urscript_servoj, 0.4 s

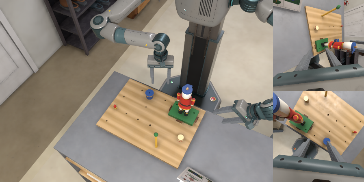R joints 75 24 -87 123 70 -92 72, 481 -33 1045, 10 6 -99, 42 -91 -1, 72. L joints 62 69 -75 101 116 -63 19, 538 323 1044, 0 -64 -77, 1 -77 64, 61. Torso joints 869. Base. Camera 1194 330 2101, -46 -34 -82, -51 86 -7
servoj([1.3112, 0.4250, -1.5132, 2.1394, 1.2296, -1.6102, 1.2565]) # right
rq_move(112) # right
servoj([1.0743, 1.2096, -1.3022, 1.7552, 2.0269, -1.1015, 0.3298]) # left
rq_move(134) # left
set_torso([0.869])
set_base([0.000, 0.000, 0.0000])

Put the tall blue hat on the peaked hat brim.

servoj([1.1871, 0.5249, -1.5892, 2.0045, 1.1624, -1.5113, 0.9826]) # right
servoj([1.0778, 1.2112, -1.3007, 1.7567, 2.0285, -1.1054, 0.3320]) # left
set_torso([0.867])
set_base([0.000, 0.000, -0.0002])
